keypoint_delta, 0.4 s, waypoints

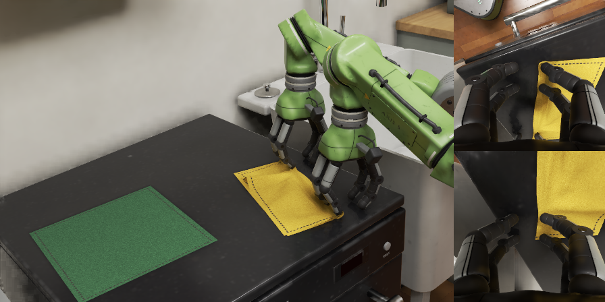R 91 584 1107, -6 100 -3, -94 -7 -32, 31, tips 19 -23 147, 18 24 147, -18 24 147, -18 -24 147. L 154 584 927, -6 100 -2, -94 -6 -32, 31, tips 19 24 146, 18 -24 146, -18 -23 146, -18 24 146. Camera 1452, -4 45 89, 100 10 0

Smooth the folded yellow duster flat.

R496487500506497502514502505t500500500i500500500m500500500r500500500 L497487499512503505504499502t500500500i500500500m500500500r500499500
